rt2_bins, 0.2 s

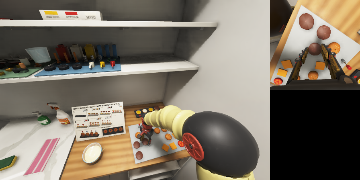R 432 89 45, 0 0 -100, 72 70 0, 52. Base. Camera 64 189 807, 82 -3 -57, -4 -100 0

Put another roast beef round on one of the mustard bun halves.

0 144 123 149 128 128 128 161 128 128 128
